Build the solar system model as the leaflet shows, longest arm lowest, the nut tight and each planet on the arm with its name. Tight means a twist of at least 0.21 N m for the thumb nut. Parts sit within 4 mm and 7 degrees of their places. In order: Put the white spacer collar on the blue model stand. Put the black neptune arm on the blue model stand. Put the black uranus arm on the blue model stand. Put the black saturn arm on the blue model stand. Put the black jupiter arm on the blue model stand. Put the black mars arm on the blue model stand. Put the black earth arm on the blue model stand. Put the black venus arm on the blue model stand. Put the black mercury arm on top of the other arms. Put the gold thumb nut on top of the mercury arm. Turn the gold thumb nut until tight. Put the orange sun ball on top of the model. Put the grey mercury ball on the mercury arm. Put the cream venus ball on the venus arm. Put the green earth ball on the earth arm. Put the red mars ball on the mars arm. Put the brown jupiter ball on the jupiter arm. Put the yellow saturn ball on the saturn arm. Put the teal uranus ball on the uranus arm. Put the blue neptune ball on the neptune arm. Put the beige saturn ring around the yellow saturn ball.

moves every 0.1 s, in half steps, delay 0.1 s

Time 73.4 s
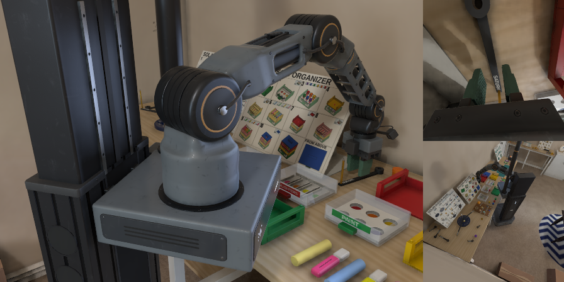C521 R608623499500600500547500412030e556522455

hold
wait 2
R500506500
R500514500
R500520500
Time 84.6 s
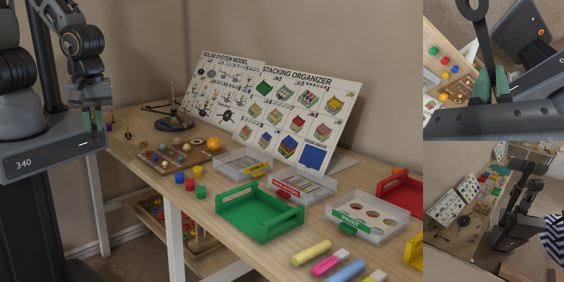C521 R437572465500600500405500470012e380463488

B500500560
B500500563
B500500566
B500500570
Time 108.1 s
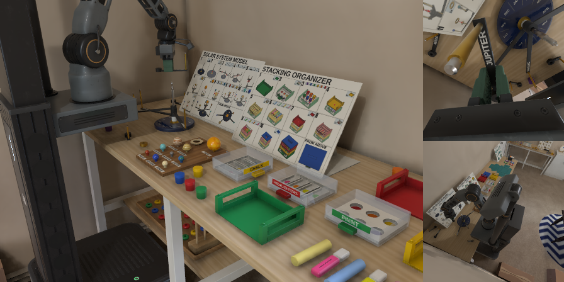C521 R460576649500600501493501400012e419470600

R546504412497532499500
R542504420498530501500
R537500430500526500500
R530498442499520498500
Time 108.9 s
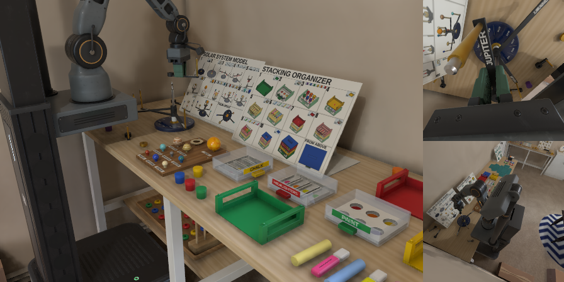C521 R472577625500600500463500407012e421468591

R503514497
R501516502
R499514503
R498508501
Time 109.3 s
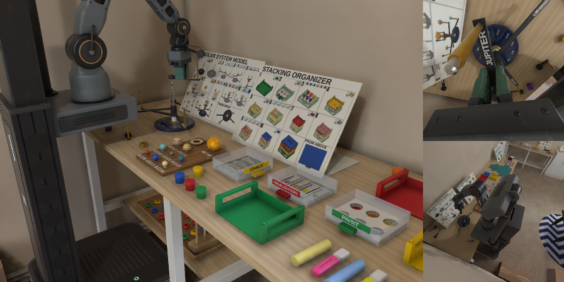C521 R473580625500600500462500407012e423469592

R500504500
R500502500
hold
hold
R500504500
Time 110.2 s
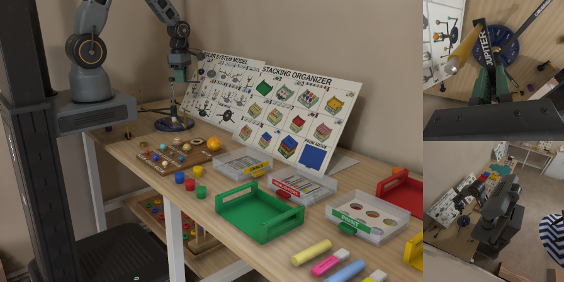C521 R473582625500600500462500407012e425470593

R502524499
R500524500
R497520499
R500516500
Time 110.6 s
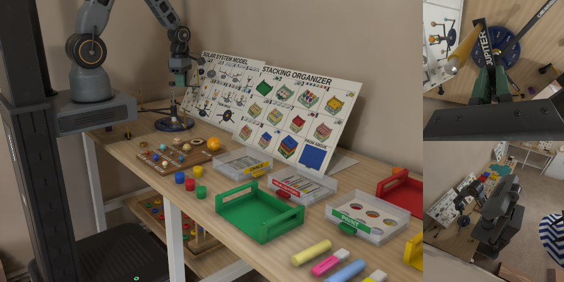C521 R473587625500600500462500407012e428472595

R500514500
R503508501
hold
hold
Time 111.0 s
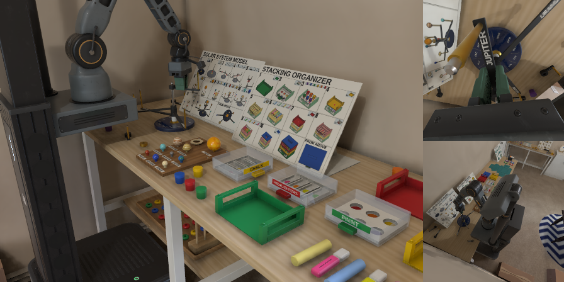C521 R473589625500600500462500407012e429472596

hold
R500502500
hold
R498504501
R498504501
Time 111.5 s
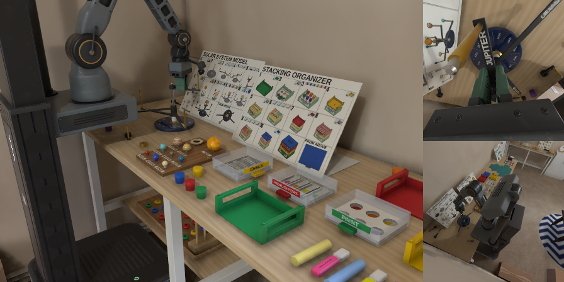C521 R473590625500600500462500407012e429473596

R498504501
R500506500
R500508500
R500510500
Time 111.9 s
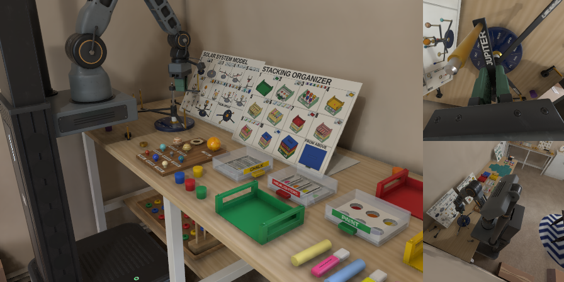C521 R473590625500600500462500407012e430473597

R500516500
R500520500
R500520500
R499522498
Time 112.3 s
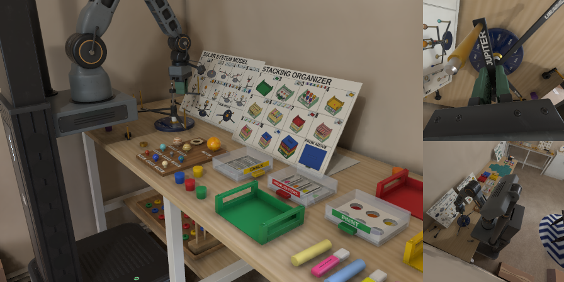C521 R473595625500600500462500407012e432475598

R499522498
R499524498
R500524500
R500524500
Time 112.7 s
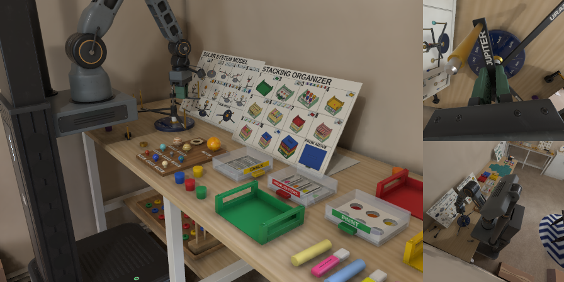C521 R473599625500600500462500407012e436477600

R500522500
R499522498
R500522500
R500520500
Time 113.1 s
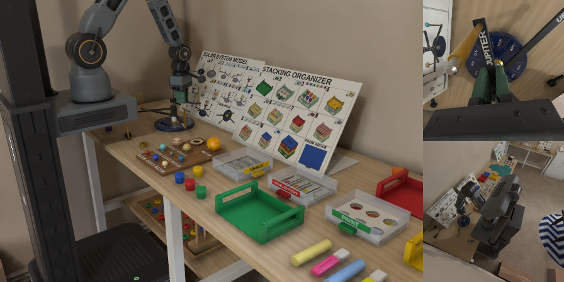C521 R473604625500600500462500407012e439480602

R500518500
R500516500
R500512500
R500506500
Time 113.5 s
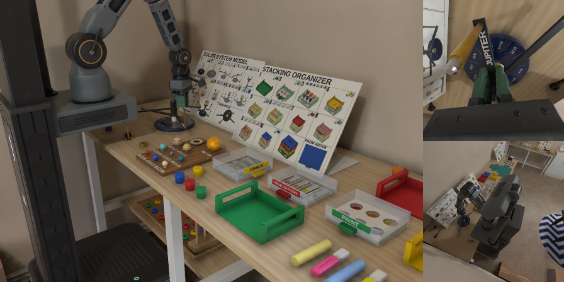C521 R473607625500600500462500407012e441482603

R500502500
hold
hold
R500500500500500500514
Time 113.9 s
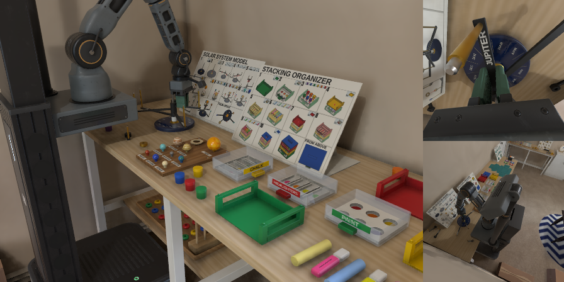C521 R473607625500600500462500407012e441482604

hold
hold
hold
hold
hold
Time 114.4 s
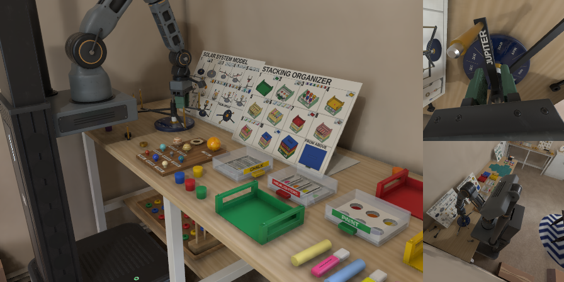C521 R473607625500600500462500407026e441482604

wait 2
R502488499
R502476499500500500505
R500460500
R499448503
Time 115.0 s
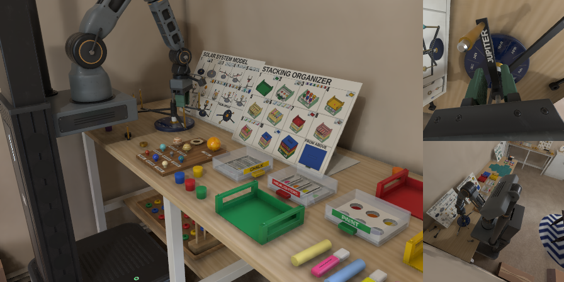C521 R473604625500600500462500407026e438479602

R501432502
R504420499500500500505
R506406498500500500497
R503402503
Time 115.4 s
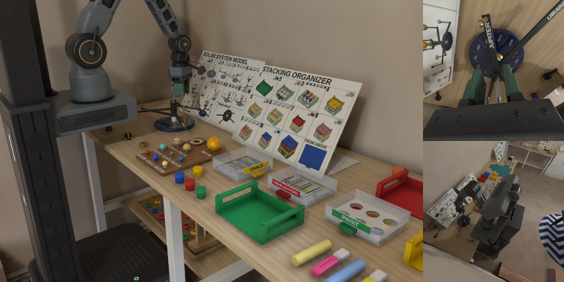C521 R473587625500600500462500407031e428471595

R499422523500504500500
R493454550498508501507
R487484578499510503500
R484502595501512502500
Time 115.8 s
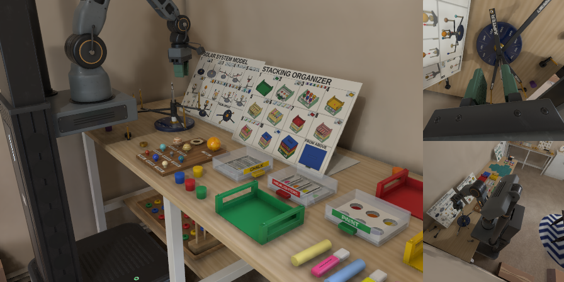C521 R472575634500600500458500409028e422469595

R480510603500514500500
R481512605500516500500
R479512605502516499500
R479514605502516499500
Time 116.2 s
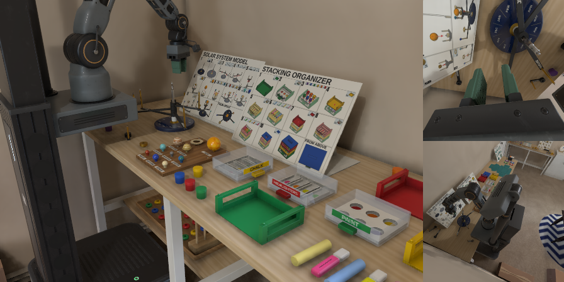C521 R468577655500600499448499414028e425474606

R481512607502514499500
R483510606502514499500
R483512604502514499500
R483518604500514500500
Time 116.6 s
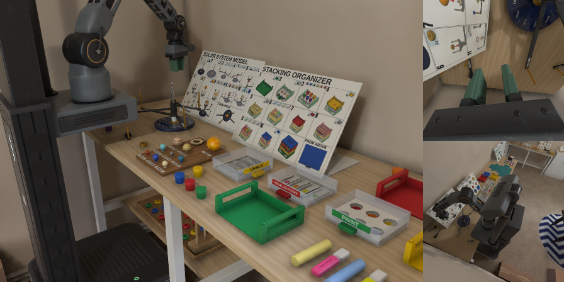C521 R464579677500600500440500420028e426482618

R486532601501514502500
R488546594503514501500
R490562583502512499500
R495574577502510499500
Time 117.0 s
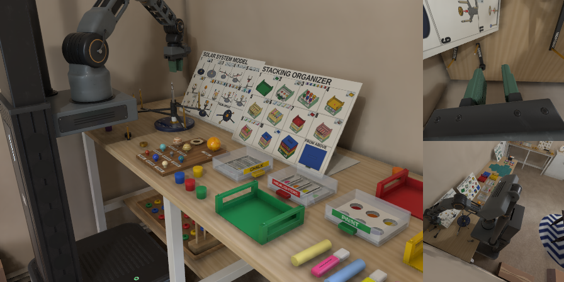C521 R461586695500600500433499426028e427495632

R496580573502510499500
R496580568502510499500
R497578549502508499500
R500578527
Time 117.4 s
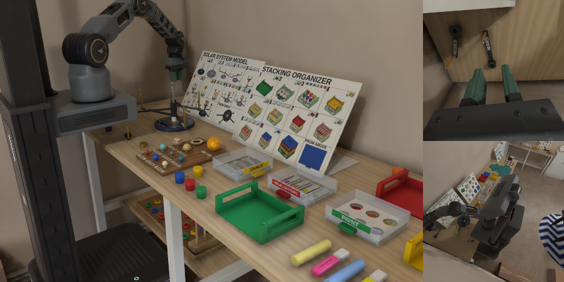C521 R460602709500600499428499431028e429514642

R503568510
R503558503
R503542501
R501530497
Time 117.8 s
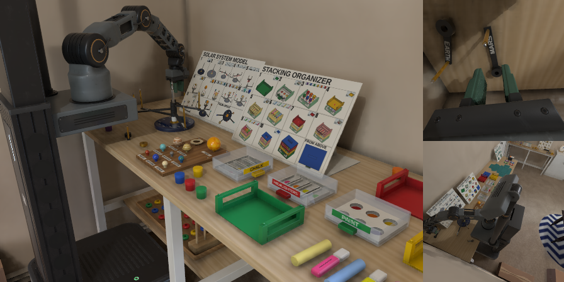C521 R460616712500600500427500431028e430524645

R499522498
R497520499
R500518500
R501514497
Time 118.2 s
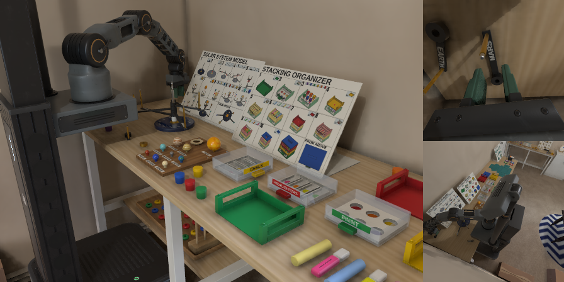C521 R460621711500600500427500431028e430526646

R501510497
R500506500
hold
hold
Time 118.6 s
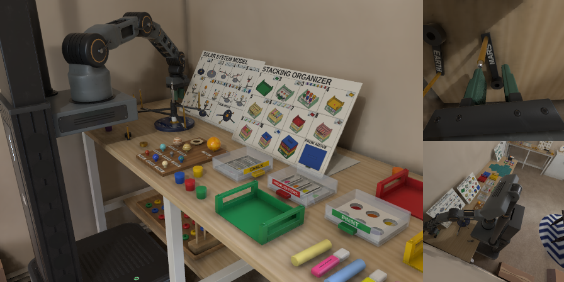C521 R460622711500600500427500431028e430527646

hold
R499506498
R499512498
R500522500
R501526502
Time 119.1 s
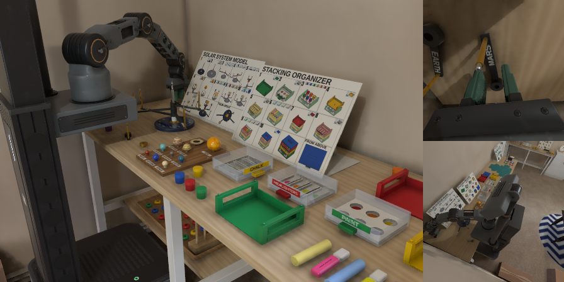C521 R460624711500600500427500431028e430529646

R498524501
R498518501
hold
hold
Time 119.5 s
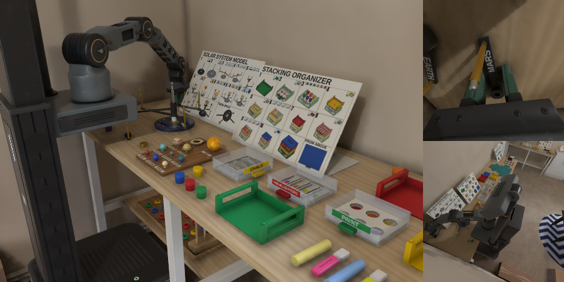C521 R460629711500600500427500431028e430533646

hold
R499500498500500500472
hold
hold
hold
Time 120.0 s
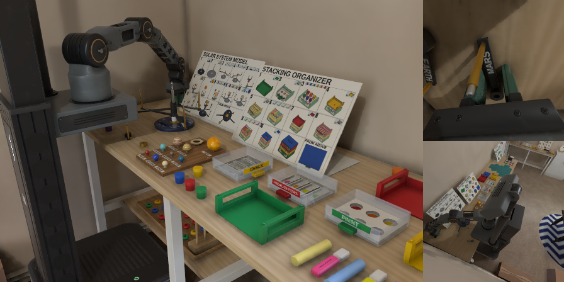C521 R460629711500600500427500431019e430532646

hold
hold
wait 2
R502490499
R502476499
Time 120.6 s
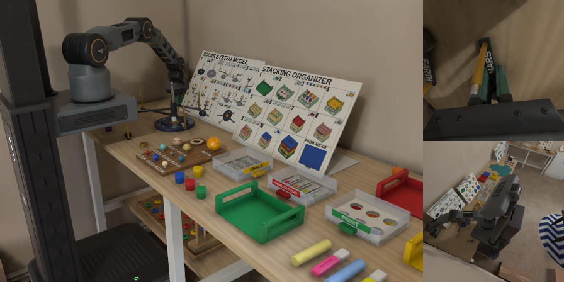C521 R460629711500600500427500431012e430532646

R500460500
R497450499
R499438498
R501426497
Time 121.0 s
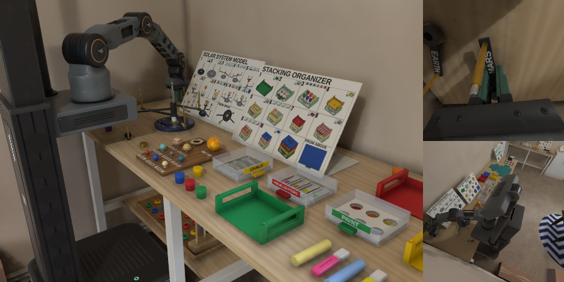C521 R460620711500600500427500431012e430524645

R503418484498504501500
R501418468498510501500
R498424448500518500500
R493432433500522500500
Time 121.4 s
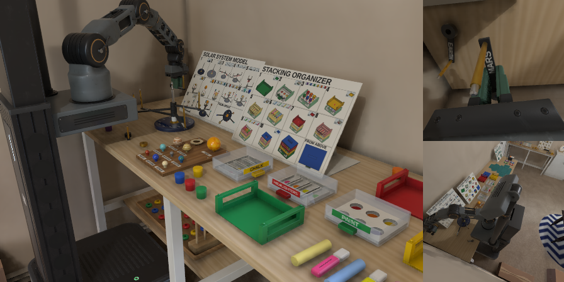C521 R460603707500600500424500435012e428507639

R493438425498524501500
R492438423498526501500
R496438422498526501500
R497436423500526500500
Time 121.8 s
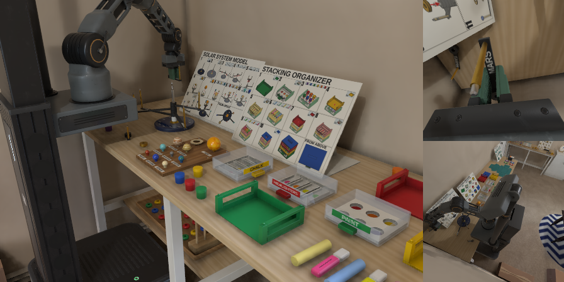C521 R459590691500600500414500449012e426490628

R496438422500526500500
R496444420498526501500
R496462420498528501500
R499478418498532501500
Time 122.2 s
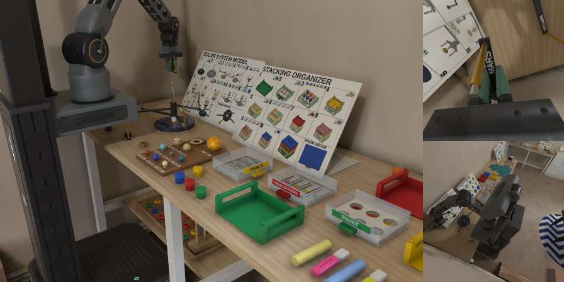C521 R458578675500600500406501466012e422477614

R502490420498534501500
R504494419498534501500
R503496417500534500500
R501498418500534500500
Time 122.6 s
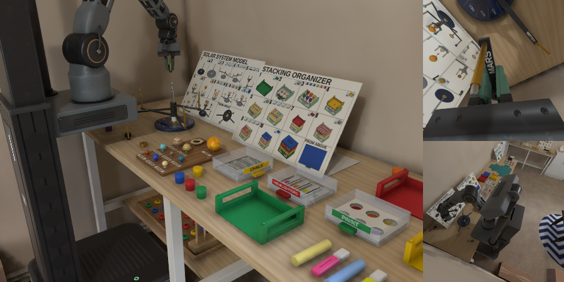C521 R458576656500600500400500493012e419471604

R502500420500534500500
R503500422498534501500
R504500419498534501500
R502500420500534500500
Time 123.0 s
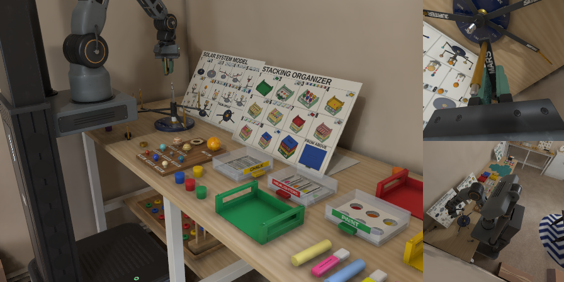C521 R459576641500600500401500515012e416467594

R500502427500532500500
R499502437498528501500
R501500449498522501500
R502498460500518500500
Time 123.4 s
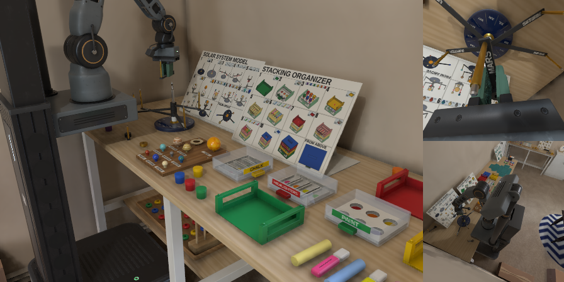C521 R459576627500600500407500536012e413465588

R501500468500512500500
R500502479497508499500
R501508489
R501514497500502500500
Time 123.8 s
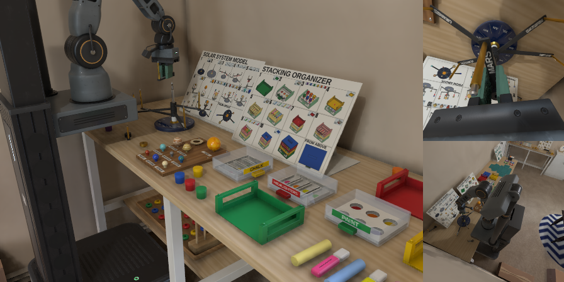C521 R459576621500600500410500543012e412465586

R500516500
R500514500
R499510498
R502508499
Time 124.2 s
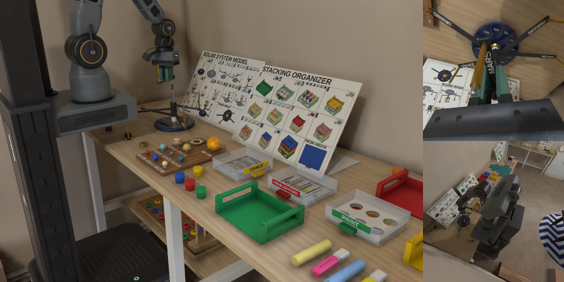C521 R459579620500600500410500544012e414466587

hold
R500500500
hold
hold
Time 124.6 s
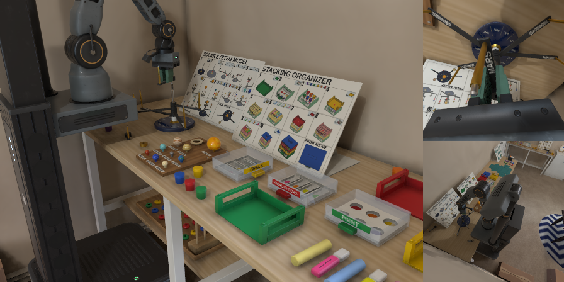C521 R459580620500600500410500544012e415466588

R500504500
R500508500
R500512500
R500514500
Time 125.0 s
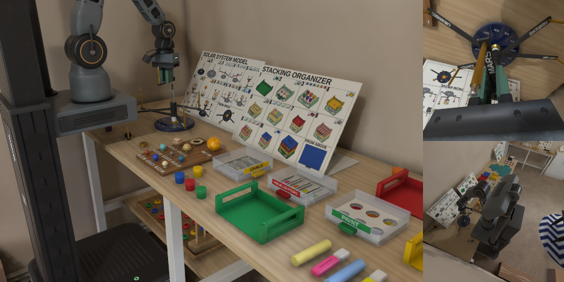C521 R459581620500600500410500544012e416466588

R500520500
R500522500
R500522500
R500520500
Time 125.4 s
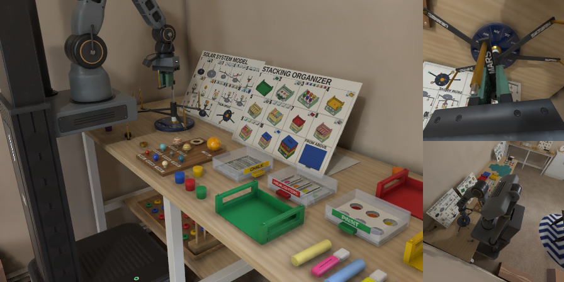C521 R459585620500600500410500544012e419467591

R499518498
R502514499
R500510500
R500504500
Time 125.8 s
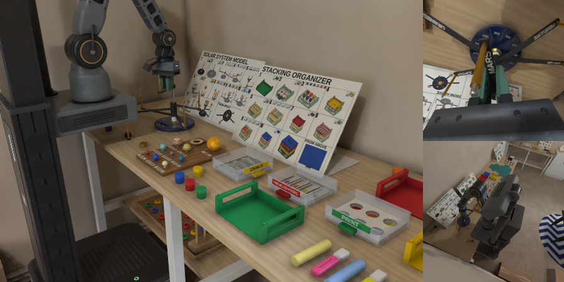C521 R459589620500600500410500544012e421468593

hold
hold
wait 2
R500502500
R500504500
